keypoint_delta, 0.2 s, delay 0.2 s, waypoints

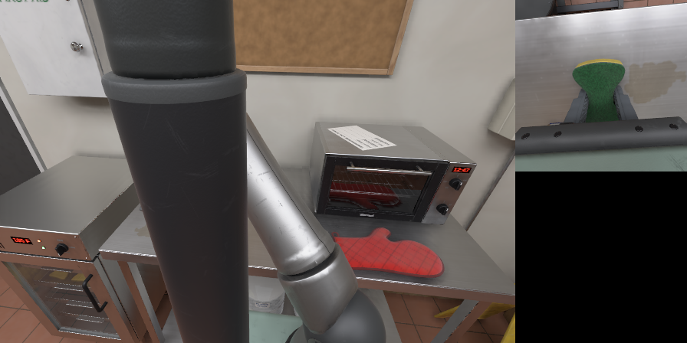R -281 553 580, 0 100 0, -99 0 11, 36. Base. Camera 579, 1 51 86, 100 -1 0

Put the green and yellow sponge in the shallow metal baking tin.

R509420510498500501506500499 B500499500
